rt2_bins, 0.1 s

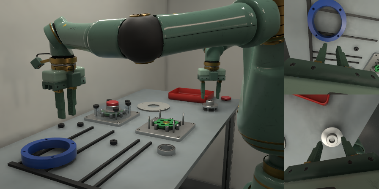R 321 -274 884, 0 0 -100, -87 -50 0, 54. L 542 396 959, 0 0 -100, -8 -100 0, 27. Base. Camera 5 981 1195, 45 -86 -24, -89 -46 0

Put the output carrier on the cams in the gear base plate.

0 128 128 125 128 128 128 129 128 128 128 128 128 128 193 128 128 128
